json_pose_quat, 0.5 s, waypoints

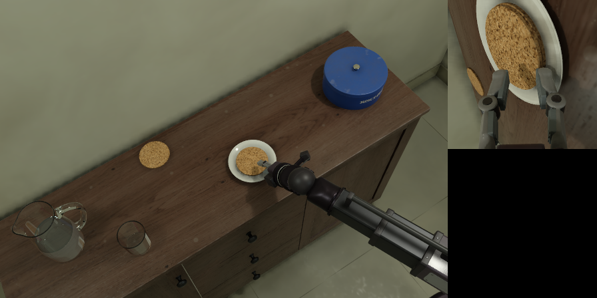R 816 280 48, 74 13 -66, -65 -11 -75, 24. Camera 275 620 1286, 46 -19 -86, -52 -85 -9
{"arm": {"position": [0.816, 0.280, 0.048], "rotation": [0.316, -0.696, 0.588, -0.265], "gripper": 0.024}}

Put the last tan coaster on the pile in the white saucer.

{"arm": {"position": [0.833, 0.296, 0.072], "rotation": [0.370, -0.660, 0.577, -0.306]}}
